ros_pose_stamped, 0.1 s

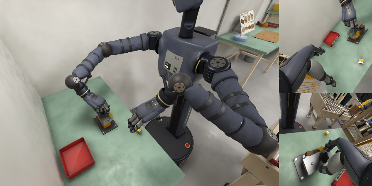R 563 -95 121, 0 0 -100, -59 80 0, 55, tips 15 11 124, 24 81 125, 6 82 125, -10 41 66, -22 39 59. L 474 202 262, 0 0 -100, -91 42 0, 96, tips 15 12 123, 21 -106 124, 4 -106 125, -13 -107 122, -28 -104 102. Base. Camera 688 466 737, -43 -60 -68, -81 59 -1
right_pose: {position: {x: 0.5634, y: -0.0948, z: 0.1213}, orientation: {x: -0.312, y: 0.950, z: 0.000, w: 0.002}}
right_gripper: {position: 0.0552}
right_thumb: {thumb_x: 0.0151, thumb_y: 0.0113, thumb_z: 0.1241}
right_index: {index_x: 0.0237, index_y: 0.0814, index_z: 0.1252}
right_middle: {middle_x: 0.0058, middle_y: 0.0816, middle_z: 0.1252}
right_ring: {ring_x: -0.0100, ring_y: 0.0406, ring_z: 0.0655}
right_little: {little_x: -0.0218, little_y: 0.0392, little_z: 0.0591}
left_pose: {position: {x: 0.4736, y: 0.2015, z: 0.2625}, orientation: {x: 0.539, y: -0.842, z: 0.002, w: 0.000}}
left_gripper: {position: 0.0960}
left_thumb: {thumb_x: 0.0151, thumb_y: 0.0120, thumb_z: 0.1231}
left_index: {index_x: 0.0211, index_y: -0.1057, index_z: 0.1242}
left_middle: {middle_x: 0.0040, middle_y: -0.1062, middle_z: 0.1253}
left_ring: {ring_x: -0.0125, ring_y: -0.1069, ring_z: 0.1215}
left_little: {little_x: -0.0281, little_y: -0.1044, little_z: 0.1022}
base: {forward: 0.0000, left: 0.0000, turn_left: 0.000}

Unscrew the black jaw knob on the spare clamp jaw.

right_pose: {position: {x: 0.5626, y: -0.0934, z: 0.1196}, orientation: {x: -0.292, y: 0.957, z: 0.000, w: 0.002}}
right_gripper: {position: 0.0550}
right_thumb: {thumb_x: 0.0150, thumb_y: 0.0112, thumb_z: 0.1240}
right_index: {index_x: 0.0238, index_y: 0.0819, index_z: 0.1252}
right_middle: {middle_x: 0.0058, middle_y: 0.0822, middle_z: 0.1252}
right_ring: {ring_x: -0.0099, ring_y: 0.0405, ring_z: 0.0649}
right_little: {little_x: -0.0217, little_y: 0.0393, little_z: 0.0593}
